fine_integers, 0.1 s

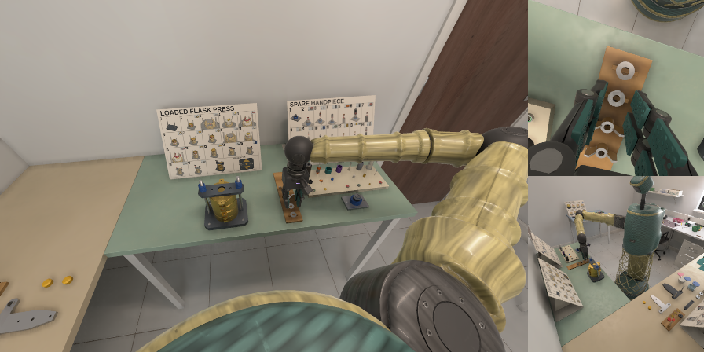R 479 -411 839, 0 0 -100, 42 91 0, 32. Base. Head -33 44. Camera 119 -46 1449, 60 -40 -70, -55 -83 0
47934,-41089,83921,-6834,-30649,47,3207,0,0,0,-5840,7682

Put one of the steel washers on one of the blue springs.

48044,-41018,82955,-6837,-30645,47,3207,6,0,-1,-5814,7683
